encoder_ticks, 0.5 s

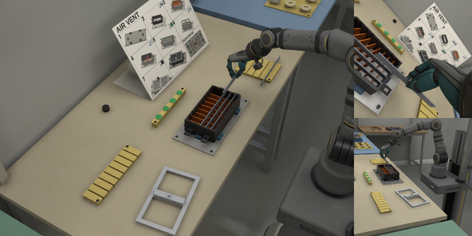R joints 84 15 63 106 4 32 -29, 492 -164 968, 2 -1 -100, 100 -1 2, 0, tips 12 32 104, 20 45 106, 5 45 105. Torso joints 474. Base. Camera 75 924 1922, 36 -60 -71, -86 -50 -2
3008,2224,2763,3256,2089,2408,1718,0,12,32,104,20,45,106,5,45,105,474,0,0,2048

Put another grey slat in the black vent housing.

2772,2141,2718,3310,1989,2343,2008,0,13,37,102,19,42,105,6,42,104,474,0,0,2048
